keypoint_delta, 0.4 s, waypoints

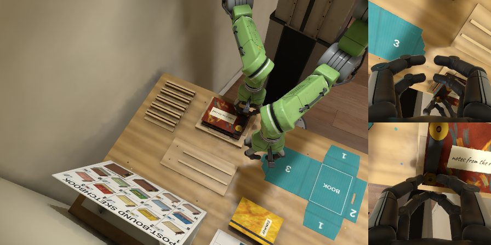R 156 946 529, 0 100 0, -95 0 32, 19, tips 19 -16 146, 18 19 146, -18 5 146, -18 -7 146. L 176 897 330, 0 100 0, -100 0 7, 12, tips 18 14 131, 18 -14 131, -18 -14 131, -18 14 131. Base. Camera 1014, -8 89 45, 100 9 0

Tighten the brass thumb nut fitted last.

R506499494482501497520501505t500507498i500491497m500492496r500508496 L501500499503501500494501501t500501500i500500500m500500500r500500500 B500500500
